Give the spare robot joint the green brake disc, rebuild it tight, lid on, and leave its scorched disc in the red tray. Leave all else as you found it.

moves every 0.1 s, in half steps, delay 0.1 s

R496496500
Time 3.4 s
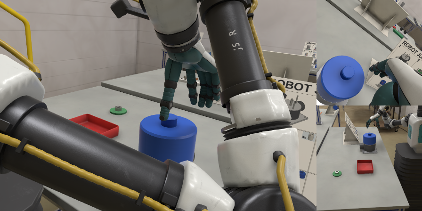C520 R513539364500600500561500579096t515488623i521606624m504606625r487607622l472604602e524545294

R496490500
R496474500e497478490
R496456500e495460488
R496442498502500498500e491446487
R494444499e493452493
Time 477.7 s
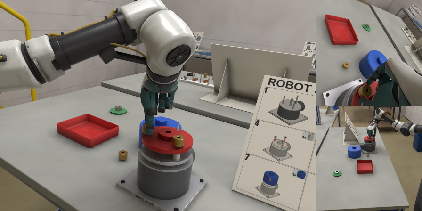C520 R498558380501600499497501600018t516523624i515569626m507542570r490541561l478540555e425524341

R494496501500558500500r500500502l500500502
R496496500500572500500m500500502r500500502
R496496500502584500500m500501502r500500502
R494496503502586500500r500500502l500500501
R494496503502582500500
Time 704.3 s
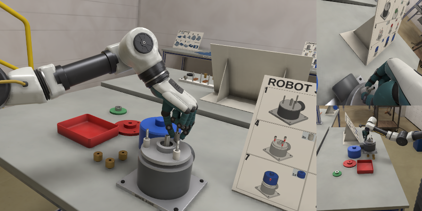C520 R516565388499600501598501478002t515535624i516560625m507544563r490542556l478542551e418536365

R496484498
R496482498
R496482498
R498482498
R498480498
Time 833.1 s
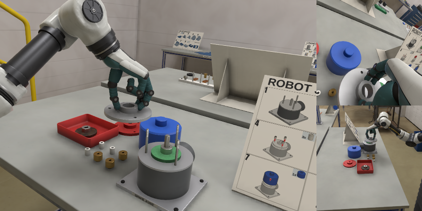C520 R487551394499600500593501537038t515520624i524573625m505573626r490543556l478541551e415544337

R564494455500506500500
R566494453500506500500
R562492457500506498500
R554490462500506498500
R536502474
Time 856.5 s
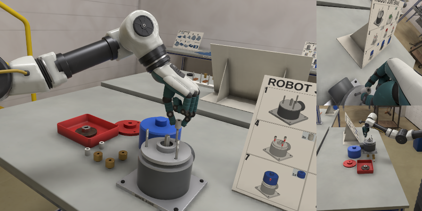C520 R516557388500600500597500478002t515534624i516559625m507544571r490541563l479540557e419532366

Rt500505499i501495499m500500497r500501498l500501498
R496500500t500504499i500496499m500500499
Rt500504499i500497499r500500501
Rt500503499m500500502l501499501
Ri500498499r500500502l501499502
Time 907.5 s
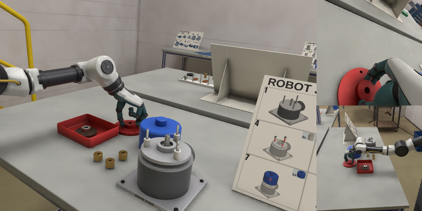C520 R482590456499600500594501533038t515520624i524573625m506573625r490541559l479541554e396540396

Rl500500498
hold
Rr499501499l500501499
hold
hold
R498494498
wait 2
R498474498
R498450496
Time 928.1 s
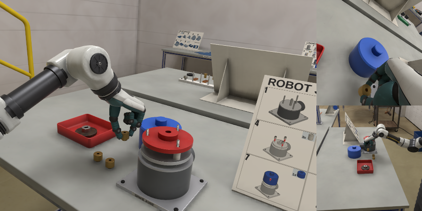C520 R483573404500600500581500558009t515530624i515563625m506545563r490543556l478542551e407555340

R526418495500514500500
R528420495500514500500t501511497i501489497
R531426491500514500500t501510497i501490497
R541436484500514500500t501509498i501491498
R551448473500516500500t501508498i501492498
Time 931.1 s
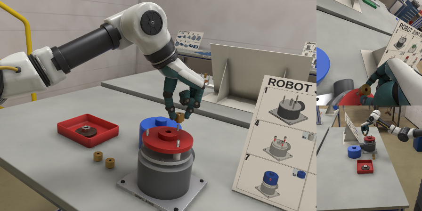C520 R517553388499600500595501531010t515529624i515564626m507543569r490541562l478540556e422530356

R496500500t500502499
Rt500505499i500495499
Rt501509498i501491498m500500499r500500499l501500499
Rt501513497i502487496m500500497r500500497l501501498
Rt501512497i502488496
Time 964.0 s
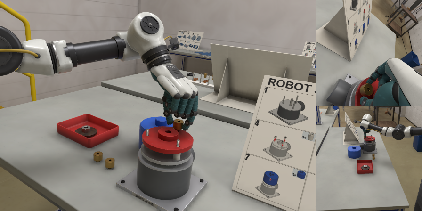C520 R516558388499600500579501439016t514526624i515569626m507545563r490542556l478541551e419521377

Rt501499501m500500506r500499506l500499503
R496494498m500500506r500499504l501499506
R498494498500496498500m499501504
R498494498500474500500t500499500r500500502l501499504
R496496498500452500500m500500502r500500502l500500502
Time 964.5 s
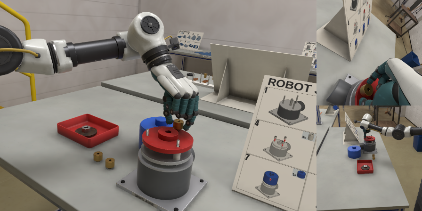C520 R516558388500600500580501440018t515524625i515570626m507544570r490540562l479539557e419521377

R494498497500436500500m500500502l500500501
R494498497502422500500r500500502
R496496498502408500500m500500502r500500502
R496494498502402500500
R496494498502406500500m500499501
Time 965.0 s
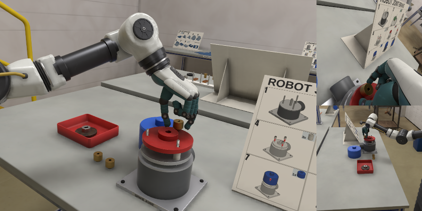C520 R516558388499600500600501492019t515523625i515570626m506544573r490540565l479539559e419534362

R496494498502438498500m500499501
R496494500502474498500
R498496500
hold
hold
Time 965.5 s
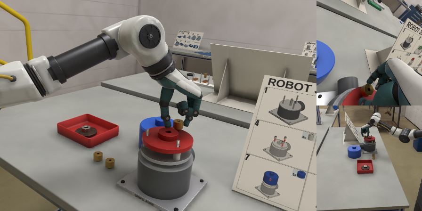C520 R516558388500600500593500536019t516523625i515570626m506543574r490540565l479539559e421534353

Rt499505500i500494500
hold
R496496498t499505500i500494500
Rt500502499i501496499
Rt500505498i501492497m500500498r500500499l500500499
Rt501510497i502487496m500500497r500500497l500500497
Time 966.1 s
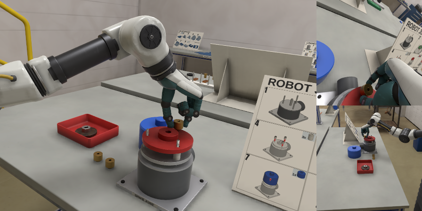C520 R516558388500600500593500536011t515529624i515566626m506543574r490540565l479539559e421534353

Rt501512497i502485496m500500497l501500497
Ri502486496m500500497r500500497
Rm500500497r500500497l501501498
Rm500500497l500500498
Rt501511497m500500497r500500497l500500498
Rm500500497l500500498
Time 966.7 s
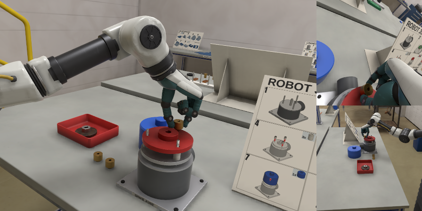C520 R516558388500600500593500536009t515530624i515565625m507544569r491540561l479540555e421534353

R494496501500520502500m500500497r499501497l500501498
R494496501500556502500
R494496501500586500500i502486496m500500497l500501498
R496496500500598500500
R496496500498594500500m500501498r500501499l500501499
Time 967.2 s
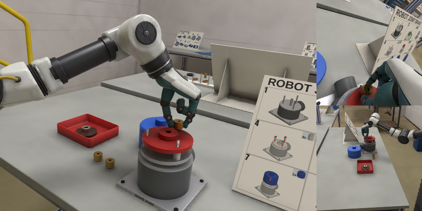C520 R516558388499600501600501505009t514530624i515565625m507544565r490541557l478541552e419535359

R496496500498582500500
R496496498498572500500
R496496498498556498500r500501499
R496494500498530498500t503510497i501490497
Rt503506499i501495499r500501499
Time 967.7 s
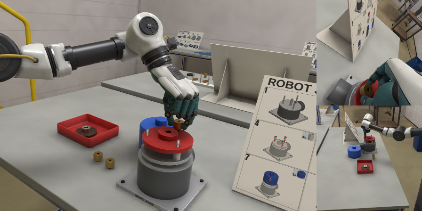C520 R516558388499600501581501442009t514530624i515563625m507545563r490542556l478542551e419522376

R494496499t503504499i500496499r500501500
Rt503505499m500500501r500500501
Rl501499501
Rm500500502
hold
hold
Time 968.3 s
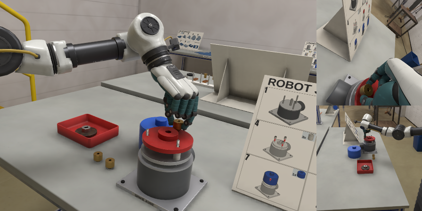C520 R516558388500600500579500439010t516529624i515564625m507544564r490542557l479541552e419521377

hold
Rt501506499i501494499r500500501
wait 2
R494496499
Rt500504499i500495499
Rt500502500i500498500
Rt500499500i500501500
Rt500497500i500503500
Rt500495500i500505500
hold
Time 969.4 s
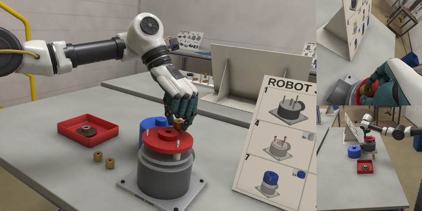C520 R516558388500600500579500439012t516528624i515566626m507545565r490542558l479541552e419521377

Rm500500502r500500502l500499502
Rm500499505r500500503l500498503
Rt500499500i500500499m500500506r500498506l500499505
Rm500500503
Rm500500502l500500503
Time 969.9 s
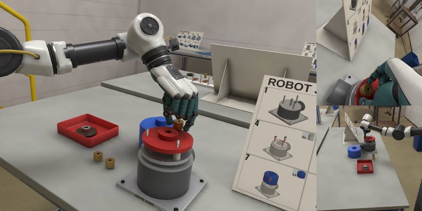C520 R516558388500600500579500439018t515524624i515570626m507544569r490542561l479539555e419521377

R496494500m499500502r500500502
R496494500500498500500r500500502l500500502
R496496500502478500500m500500502
R494496499500454500500m500500502
R494496497500438500500
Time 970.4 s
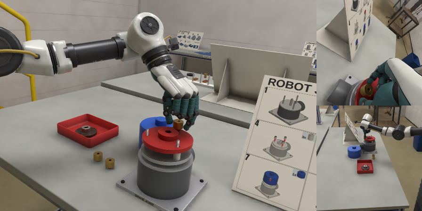C520 R516558388500600500582501443018t515524624i515570625m506544572r490540566l478539559e419523376

R496494498500426500500
R496496498502412500500m500500501
R496496500502404500500
R496494500502404500500
R496492500502430500500
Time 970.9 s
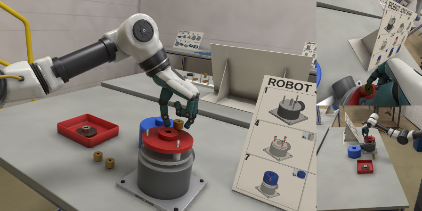C520 R516558388499600500600501506018t515524624i515570625m506543574r490540566l478539560e419535359

hold
hold
hold
hold
hold
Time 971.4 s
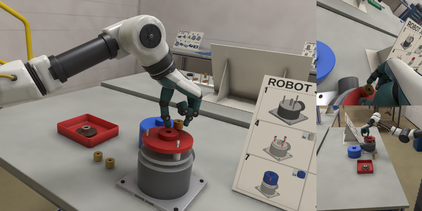C520 R515558389499600500593501536018t516524624i515570625m506543574r490540566l478539560e421533354

hold
R498496498
hold
R498496500
hold
hold
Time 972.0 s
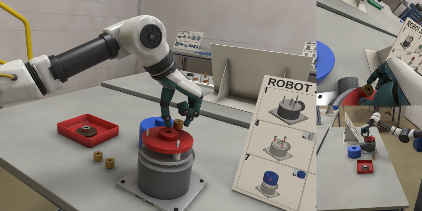C520 R516558388499600500593501536018t516524624i515570625m506543574r490540566l478539560e421533354

R496496498
Rt500504500i500496500
hold
Rt500504500i500496500
Rt499504500i500496500
Rt499499500i499500500
Rt500504499i501495499m500500499r500500499l501500499
Rt501509497i502490497m500500497r500500497l501500497
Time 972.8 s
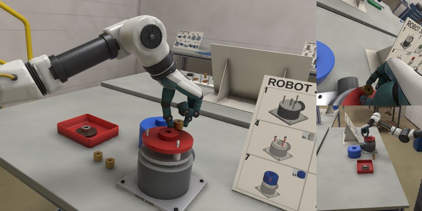C520 R516558388499600500593501536011t515529624i515566625m506544574r490540566l479539559e421533354

Rt501513496i502487496
Rm500500497r500500497
Ri501488497m500500497r500500497l500500498
Rt500510497i501489497m500500497l501500498
Rt500505499i501494499m500500497r500500497l501501498
R496494498500514500500t500503500i501495499m500500497r500500497l500501498
R498496498500548500500m500500497
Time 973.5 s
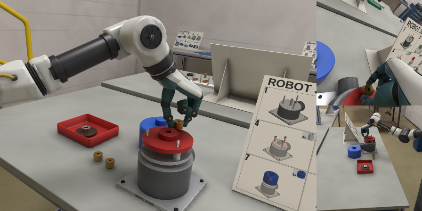C520 R516558388499600500594501535010t515530624i516565625m506544568r490540560l480540555e421533354

R498496498500580500500t500504499r499501498l500501498
R496496500498596500500t500507498i500493498m500501498l500501499
R496496500498596500500t501509498i500493498l500501499
R496496502498582498500t502510498i500492498m500501498r500501499l500501499
R496496500498570498500t503511498i501491498
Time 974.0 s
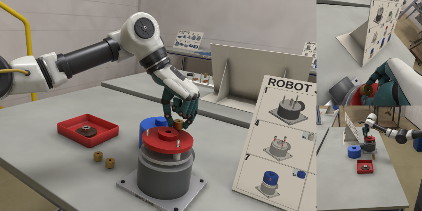C520 R516558388499600501595501468010t514530624i515564625m507545564r490541558l478541552e419531367

R496498498500560500500t504513497i502490498r500501498l500500499
R496496500500536500500t504514496i502489497r500501499
Rr500501499
R496498500
Rm500500499
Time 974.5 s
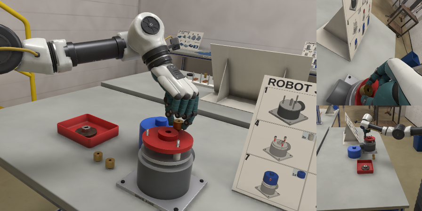C520 R516558388499600501579501439009t514530624i516563625m507545563r490543556l478542551e419520377

Rt504513496i501490497
Rt502506499i500495499
R496496500500500500500t500499500i500501500m500500501
Rt500498500i500502500m500500501
Rt500496500i500504500
Rt500496500i500504500
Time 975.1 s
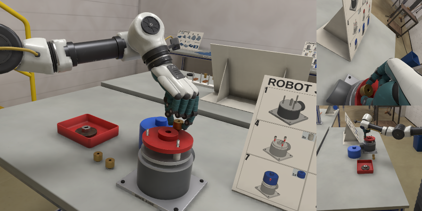C520 R517558388499600501579501439012t513529624i515565625m507545563r490543556l478542551e419520378

Ri500502500
Rt501498500i500502500m500499505r500498504l500498504
R496496496m500500506r500499504l500499503
Rt502499500m500500506r500500505l501498504
Ri500501500m500499506r500499505l501499504
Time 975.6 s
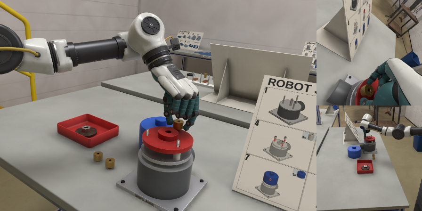C520 R517558388499600501579501439017t514525624i515569625m507544567r490541559l478540554e419520377

R494496499500486500500r500499505l501499504
R494496499500462500500m500499503r500498503l500500503
R494496499500444498500m500500502r500500502l500500502
R496494498500432498500
R496494498500418500500
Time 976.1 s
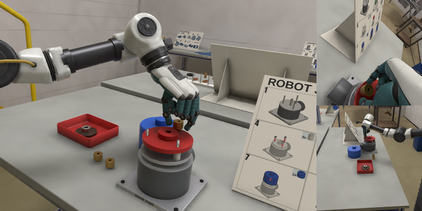C520 R516558388499600500590501457018t515524624i515570625m507543573r490540565l479539559e419528372

R496496498500406500500
R494496499502402500500
R494494499502418500500
R496492500502452500500
hold
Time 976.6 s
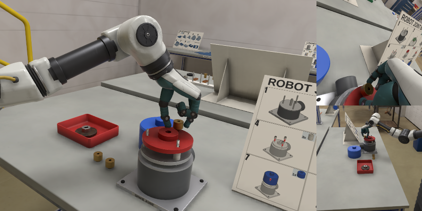C520 R516558388500600499596501529018t516524624i515570625m507543574r490540566l479539559e420534354

R498496500
hold
Rt500504500i500496500
R496496498
Ri500496500
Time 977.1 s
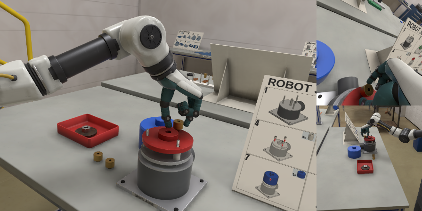C520 R516558388500600500593500536017t516525624i515570625m507543574r490540566l479539559e421533353

Rt500504500i500496500
Rt500502500
Rt500506498i501493498m500500498r500500498l500500498
Rt500507498i501491497m500500497r500500497l501500497
Rt500507498m500500497
Rt500508498i501490498m500500497r500500497l501501497
Rt500509498m500500497r500500497
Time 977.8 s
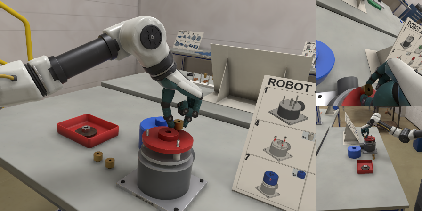C520 R516558388500600500593500536009t516530624i515565625m507543571r490540563l479539557e421533353

R496494498500504500500m500500497l500500498
R496496498500534500500i502490497m500500497r500500497l500500498
R496496498500570500500i502489497m500500497l500500498
R496494500500594500500t501509498m500500497r500501497l500501498
R496494500500598500500t502511497i501488496m500500497l500501498
